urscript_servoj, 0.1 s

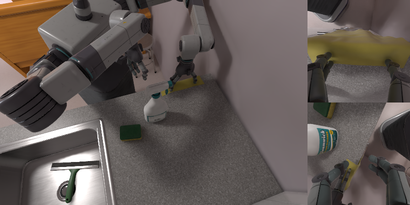R joints 140 32 -97 120 -72 90 105, 393 -59 1040, 25 -9 -97, -91 33 -26, 46, tips 0 -32 146, 12 31 146, -12 31 146. L joints 123 33 -108 94 -76 73 102, 577 62 926, 11 -13 -99, 71 71 -1, 126, tips 0 72 145, 12 -71 146, -12 -70 147. Torso joints 162. Camera 663 -423 1602, -23 41 -88, 88 47 -1
servoj([2.4460, 0.5591, -1.6936, 2.0957, -1.2514, 1.5704, 1.8385]) # right
rq_move(162) # right
set_thumb([0.000, -0.032, 0.146]) # right
set_index([0.012, 0.031, 0.146]) # right
set_middle([-0.012, 0.031, 0.146]) # right
servoj([2.1435, 0.5814, -1.8860, 1.6363, -1.3216, 1.2670, 1.7822]) # left
rq_move(1) # left
set_thumb([0.000, 0.072, 0.145]) # left
set_index([0.012, -0.071, 0.146]) # left
set_middle([-0.012, -0.070, 0.147]) # left
set_torso([0.162])

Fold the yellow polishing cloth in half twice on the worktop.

servoj([2.4472, 0.5589, -1.6926, 2.0943, -1.2503, 1.5718, 1.8375]) # right
set_thumb([0.000, -0.032, 0.145]) # right
servoj([2.1350, 0.5818, -1.8940, 1.6412, -1.3287, 1.2615, 1.7828]) # left
rq_move(31) # left
set_thumb([0.000, 0.066, 0.147]) # left
set_index([0.012, -0.063, 0.149]) # left
